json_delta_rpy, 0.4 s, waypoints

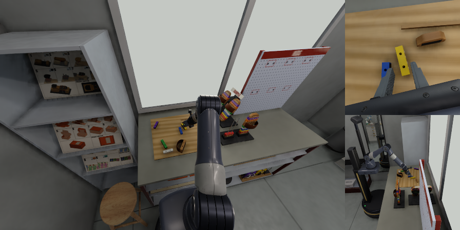R 682 -124 68, 49 13 -86, 26 -97 0, 36. Base. Head -12 43. Camera 23 136 843, 72 -15 -68, -20 -98 0

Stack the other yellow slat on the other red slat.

{"arm": {"position": {"x": -2.4, "y": -1.2, "z": -41.0}}}
